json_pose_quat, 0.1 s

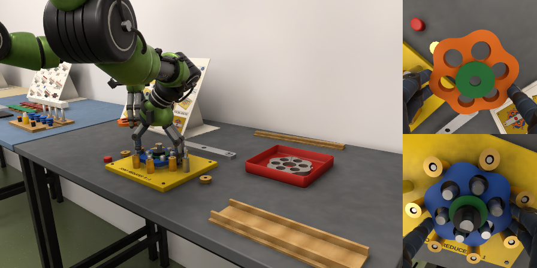R 424 16 893, -1 5 -100, 41 -91 -5, 100, tips 0 -58 146, 12 60 147, -12 60 147. L 514 203 951, 0 0 -100, 77 64 0, 100, tips 0 59 146, 12 -59 146, -12 -57 146. Base. Camera -124 -647 1202, 71 65 -29, 67 -74 -4
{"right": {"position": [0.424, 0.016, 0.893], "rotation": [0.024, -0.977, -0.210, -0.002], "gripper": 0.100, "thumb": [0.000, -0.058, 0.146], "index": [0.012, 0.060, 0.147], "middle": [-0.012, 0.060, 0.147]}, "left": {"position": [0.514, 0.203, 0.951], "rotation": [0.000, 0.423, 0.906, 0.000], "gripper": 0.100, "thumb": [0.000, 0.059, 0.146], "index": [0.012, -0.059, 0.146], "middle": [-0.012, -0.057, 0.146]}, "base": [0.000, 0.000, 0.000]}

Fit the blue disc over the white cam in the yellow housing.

{"right": {"position": [0.424, 0.016, 0.889], "rotation": [0.015, -0.978, -0.210, -0.007], "gripper": 0.086, "thumb": [0.000, -0.040, 0.147], "index": [0.012, 0.046, 0.148], "middle": [-0.012, 0.044, 0.148]}, "left": {"gripper": 0.085, "thumb": [0.000, 0.040, 0.148], "index": [0.012, -0.043, 0.148], "middle": [-0.012, -0.043, 0.147]}}
